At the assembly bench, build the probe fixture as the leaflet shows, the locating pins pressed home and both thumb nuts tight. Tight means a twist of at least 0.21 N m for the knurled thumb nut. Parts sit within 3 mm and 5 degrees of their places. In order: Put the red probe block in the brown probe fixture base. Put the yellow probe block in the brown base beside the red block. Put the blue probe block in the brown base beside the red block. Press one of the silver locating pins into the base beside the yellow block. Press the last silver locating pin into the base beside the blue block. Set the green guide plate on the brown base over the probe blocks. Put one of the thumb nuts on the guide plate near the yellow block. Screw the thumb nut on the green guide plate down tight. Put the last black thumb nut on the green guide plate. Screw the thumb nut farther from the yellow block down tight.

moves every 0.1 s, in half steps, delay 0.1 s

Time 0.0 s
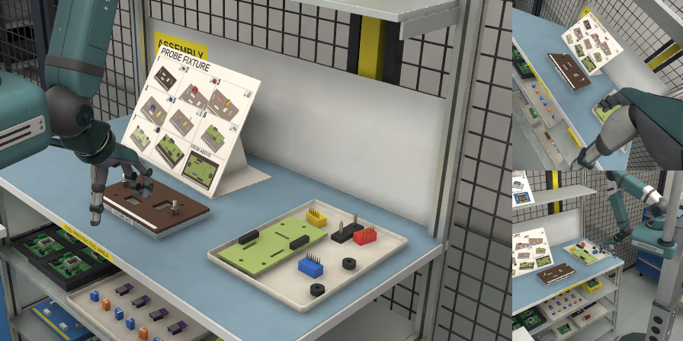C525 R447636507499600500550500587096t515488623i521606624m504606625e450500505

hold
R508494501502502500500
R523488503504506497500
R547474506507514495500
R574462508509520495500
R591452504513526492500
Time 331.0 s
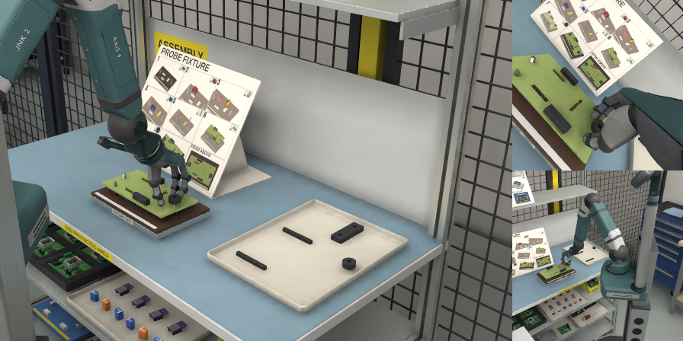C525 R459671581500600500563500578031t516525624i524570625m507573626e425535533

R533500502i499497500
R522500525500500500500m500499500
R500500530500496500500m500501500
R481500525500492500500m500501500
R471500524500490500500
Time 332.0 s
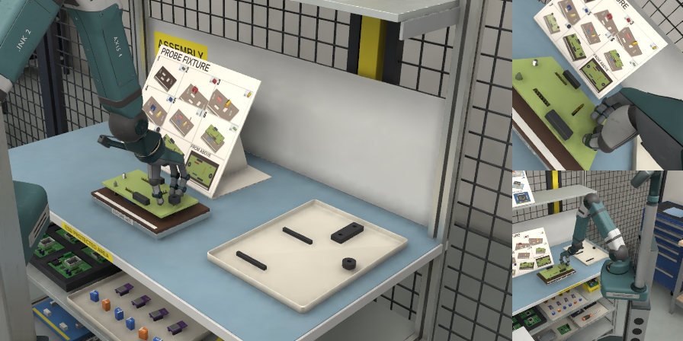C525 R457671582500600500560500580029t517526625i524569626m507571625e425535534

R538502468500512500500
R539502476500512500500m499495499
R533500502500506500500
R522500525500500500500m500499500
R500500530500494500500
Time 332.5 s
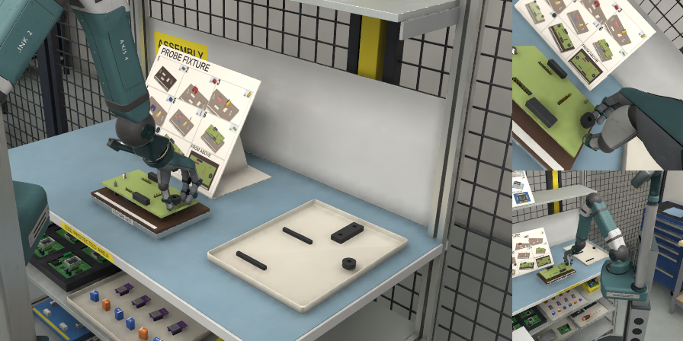C525 R464671579500600500566500575030t516525625i524570626m506569625e428536532

R481500525500492500500
R471500522500490500500
R466500519500492500500t505505500
R462500501500494500500t506507499
R472500484t504507499
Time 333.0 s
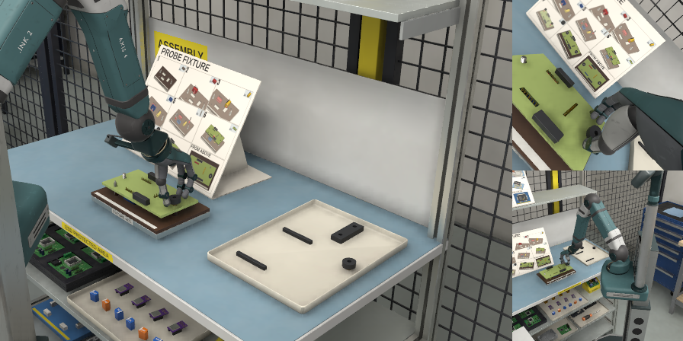C525 R459671585500600500561500579032t515522625i524569626m506569625e425536535

R498500472500504500500t500501500
R524500470500510500500
R538502467500514500500
R539502476500512500500t499499500
R533500502
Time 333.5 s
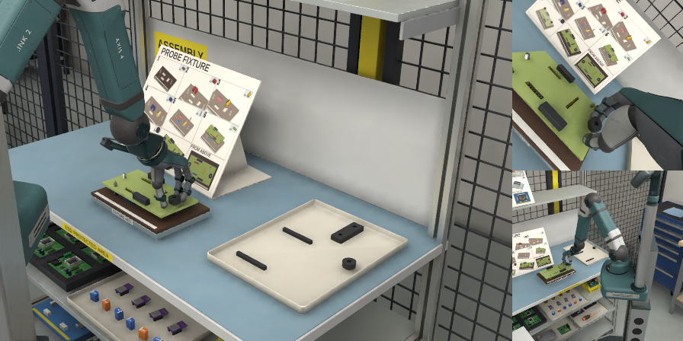C525 R462671579500600500565499576031t516525625i525572626m506570625e427536532

R522500525498500500500
R500500530498494500500
R481500525500492500500
R471500522502492500500
R466500519502492500500t505505500
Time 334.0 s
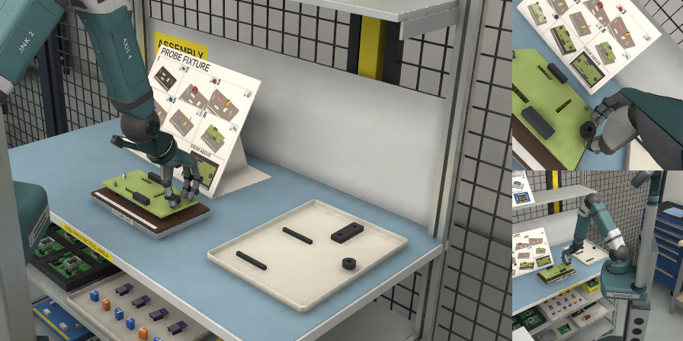C525 R463671583500600499564501577034t511520625i524569626m506569625e427537534

R462500501500492500500t506507500
R471500482500496500500t504507499
R498500470500504500500t501501500
R526500470500510500500t499499500
R538502468500514500500
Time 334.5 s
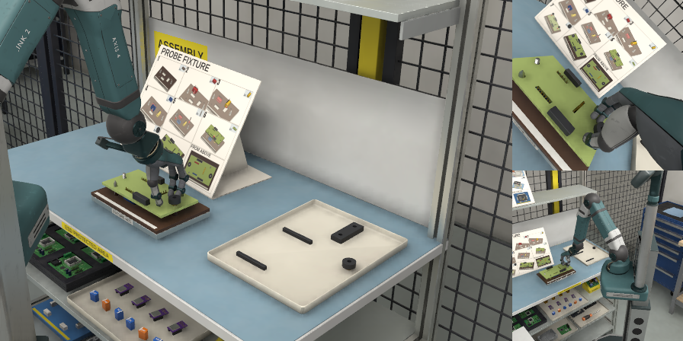C525 R457671582501600500561500579030t517526624i524569626m507573626e425536534

R539500476500512500500m499495499
R533500502
R525500521i499496499m500499500
R515500518i500499500m500501500
R505500507500500500500
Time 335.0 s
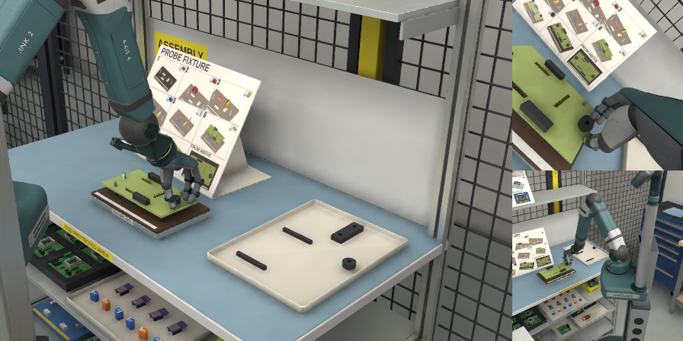C525 R465672580500600500566500575029t515525625i524569626m506568625e428537533

hold
hold
R489500510500496500500
R478500517500492500500
R469500522500490500500
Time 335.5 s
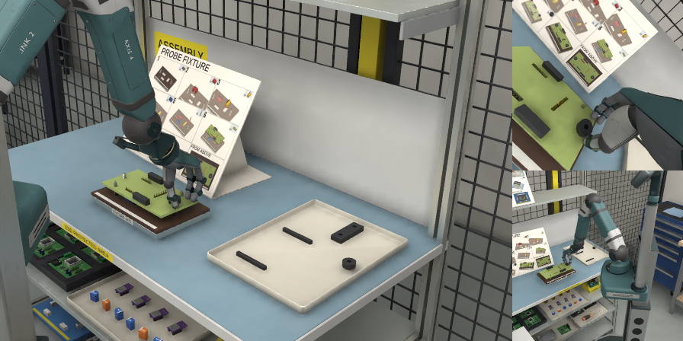C525 R465672582500600500565500576031t513523625i524569626m506570625e428537533

R467500523500490500500t505504500
R463498507t507506499
R466500489500496500500t505507499
R488500473500502500500t501503500
R518500469500508500500t499500500
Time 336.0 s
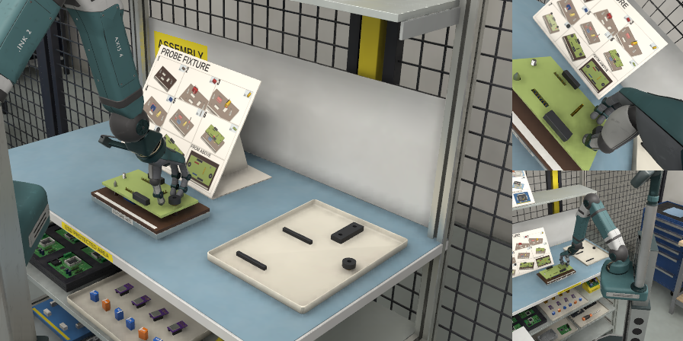C525 R457672584500600500560500580029t517525624i524569626m506570625e424536535

R536500469500512500500t498499500
R541502472500512500500m500495499
R536500495t499499500m500495499
R527500519i499496499m500499500
R506500529500496500500
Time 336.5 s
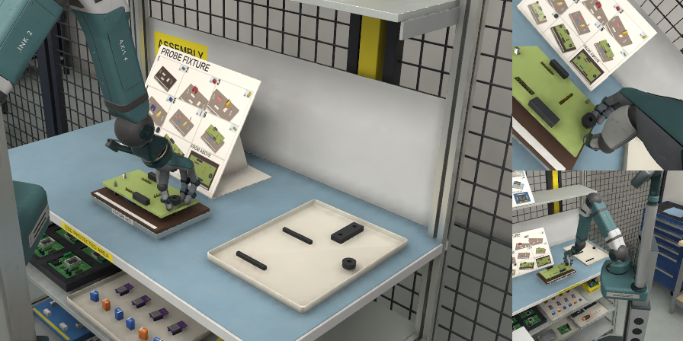C525 R463672579501600500566500575030t515525624i524570626m506569625e428536532

R485500526500494500500i500500499
R473500524500492500500i500501500
R469500522500492500500t505504500
R465500507500492500500t507506500
R464500489t506507499
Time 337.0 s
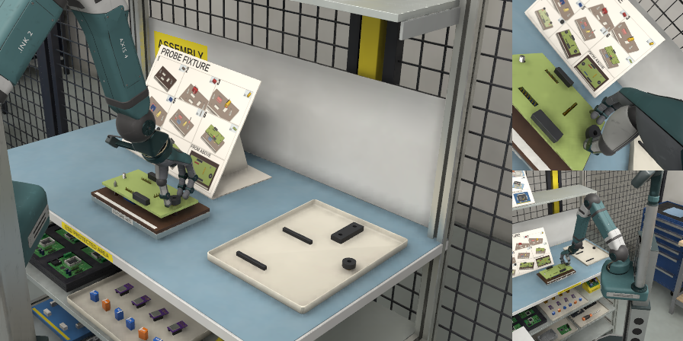C525 R461672585500600500562500579035t512519625i524569625m506569625e426537535

R488500473500502500500t502503500
R518500469500508500500t499500500
R536502469500512500500
R540502470500512500500t498499500
R535500493500508500500m500495499
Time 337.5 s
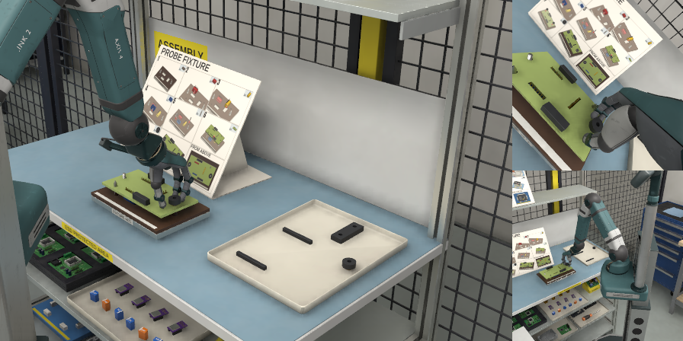C525 R460672580500600500563500577031t516525624i524571626m507573626e426536533

R527500520500502500500i499496499m500499499
R506500531500496500500
R486500528500492500500m500501500
R473498522500492500500
R469500521500492500500t506504500
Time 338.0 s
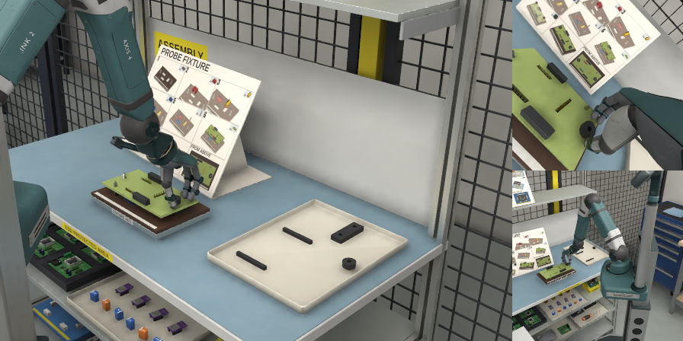C525 R464672583500600500564500577033t510521625i524569625m506569625e427537534

R465500507500492500500t507506499
R466500489t505507499
R488500473500502500500t501502499
R518500469500508500500t499500500
R536502469500512500500
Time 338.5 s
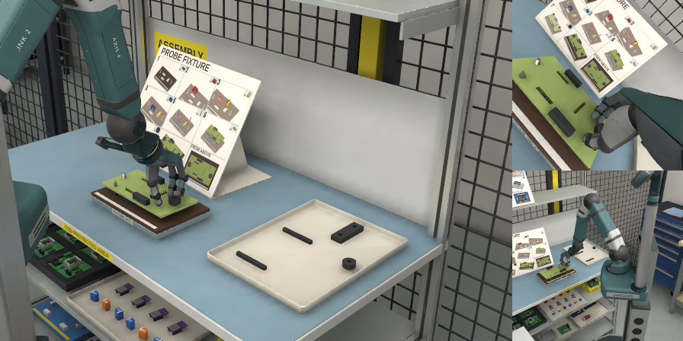C525 R457672582501600500560500580029t517526624i524569625m507571626e425536534

R540502470500512500500m499495499
R535500493500508500500
R527500520500502500500i499496500m500499500
R506500531500496500500
R486500528500492500500t499500500
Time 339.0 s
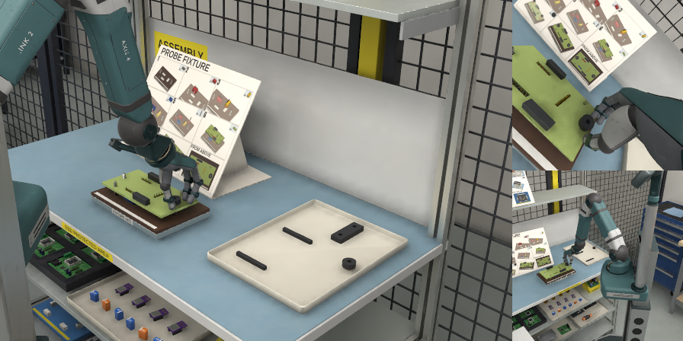C525 R465672581500600500566500576030t515524624i524569625m506569625e428537533

R473498524500492500500i500501500
R469500521500492500500t505504500i500501500
R465500507500492500500t506506500
R466500489t505507500
R488500473500502500500t501503500
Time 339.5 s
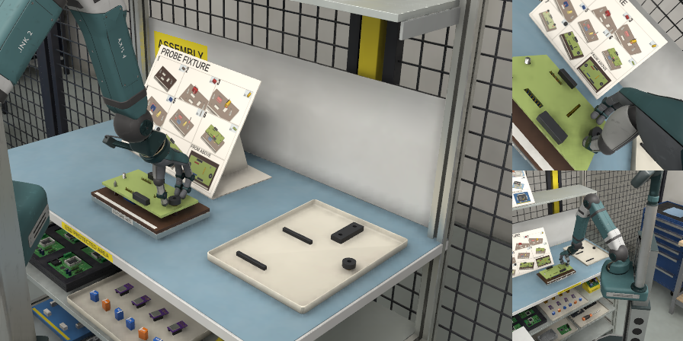C525 R459672585500600500560500580031t515523624i524569625m507569625e425537535

R518500469500510500500t499500500
R536500469500512500500
R540500470500512500500
R535500493m499496499
R527500520i499496499m500499500
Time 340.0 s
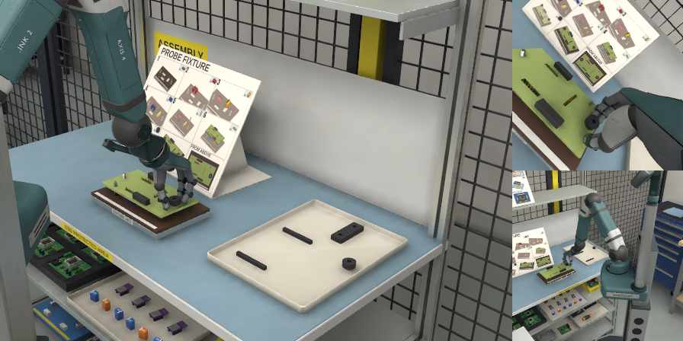C525 R462672578501600500565500576031t515525624i524573626m507570626e427536532

R506500531500496500500
R486500528500492500500
R473500524500492500500
R467500523500492500500t505504500
R463500507500492500500t506506500
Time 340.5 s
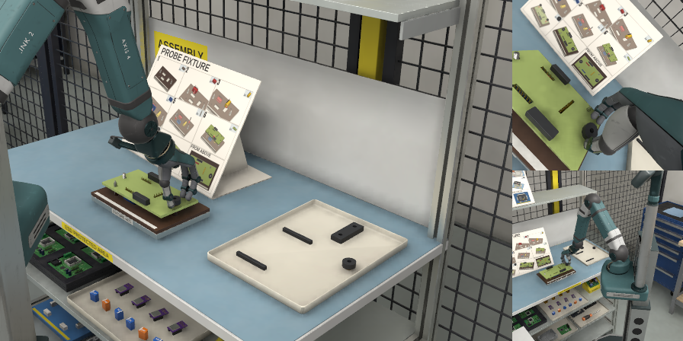C525 R462672583500600500563500578035t510520625i523569625m507569626e427537534

R466500487t505507499
R490500471500502500500t501502500
R518500469502510500500
R536500469500512500500t499499500
R541500472500512500500t499499500
